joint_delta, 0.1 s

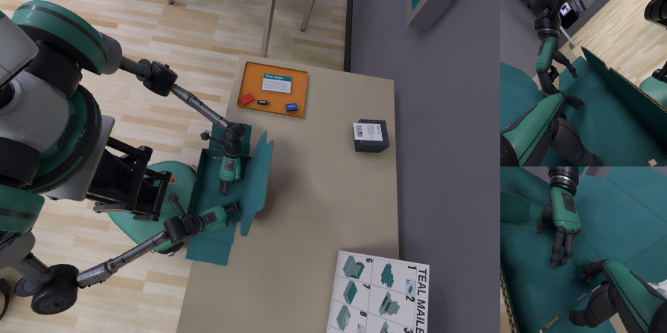R joints 13 35 -37 108 27 -46 9, 455 -86 815, 14 10 -99, 82 54 17, 62, tips 15 8 125, 24 85 125, 6 85 125, -10 40 66, -22 38 60. L joints 30 23 -37 82 67 -73 -66, 449 61 795, 1 -3 -100, 1 100 -3, 96, tips 15 11 122, 24 -106 124, 6 -107 125, -10 -40 66, -21 -39 60. Torso joints 317. Base. Camera 538 -208 1756, -1 33 -94, 98 17 5

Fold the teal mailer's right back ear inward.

R528441491459447462529501t500500500i500500499m500501500r500501500l500500500 L503494491484487502504492t501496501i500500500m498500501r500500500l500500500 B500500500
